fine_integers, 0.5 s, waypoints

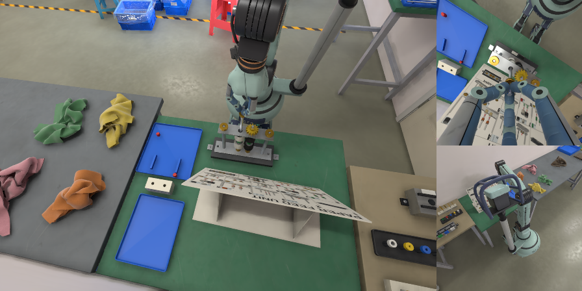R 360 -50 1034, 0 -3 -100, 1 100 -3, 2, tips 0 -8 146, 8 5 146, -8 5 146. Base. Camera 727 -43 1484, -47 -11 -88, -18 98 -3
35969,-5025,103368,-80,-31409,543,174,0,-792,14642,816,505,14585,-769,487,14610,0,0,0

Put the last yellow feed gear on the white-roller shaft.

35979,-5032,101518,-79,-31410,541,818,300,702,13748,-1289,-597,13086,1335,-606,13113,-5,0,0
